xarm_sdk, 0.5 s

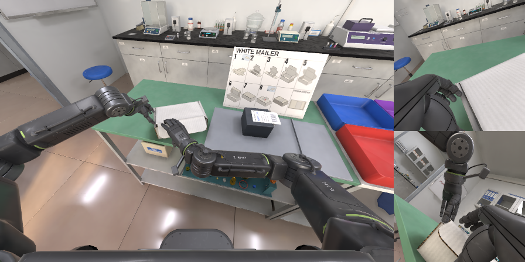R 467 110 874, 59 44 -68, 54 41 73, 81, tips 13 -10 103, 18 88 105, 3 89 105, -11 90 102, -24 88 85. L 564 199 884, 10 -37 -92, -96 -27 1, 62, tips 14 -2 104, 19 -77 106, 4 -76 105, -11 -77 102, -23 -77 91. Base. Head 0 48. Camera 128 1 1273, 67 0 -74, 0 -100 0
right.set_servo_cartesian([467.0, 109.8, 873.9, 132.9, 0.2, 127.1])
right.set_gripper_position(850)
right.move_thumb(12.6, -10.2, 103.3)
right.move_index(17.9, 88.1, 104.6)
right.move_middle(3.0, 89.5, 105.3)
right.move_ring(-10.7, 89.9, 102.3)
right.move_little(-23.6, 88.1, 85.2)
left.set_servo_cartesian([564.3, 198.7, 884.5, 179.6, -22.5, -73.9])
left.set_gripper_position(654)
left.move_thumb(14.2, -2.1, 104.1)
left.move_index(18.9, -77.3, 105.6)
left.move_middle(3.5, -76.2, 105.2)
left.move_ring(-10.9, -76.6, 102.1)
left.move_little(-23.0, -76.9, 91.0)
base.move(0.0, 0.0, 0.0)
head.move(-0.1, 48.1)

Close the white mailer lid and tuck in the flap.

right.set_servo_cartesian([470.6, 110.1, 872.2, 133.0, 0.1, 127.1])
right.move_thumb(12.6, -11.8, 102.9)
right.move_index(17.9, 91.2, 103.3)
right.move_middle(3.0, 90.5, 104.8)
right.move_little(-23.6, 86.1, 86.2)
left.set_servo_cartesian([564.6, 197.2, 873.7, 178.8, -22.0, -73.5])
left.set_gripper_position(636)
left.move_thumb(12.3, -3.3, 104.2)
left.move_index(17.8, -75.2, 106.0)
left.move_middle(3.5, -75.8, 105.2)
left.move_ring(-10.8, -76.2, 102.1)
left.move_little(-23.1, -77.8, 90.5)
base.move(0.0, 0.1, 0.0)
head.move(-0.2, 48.1)
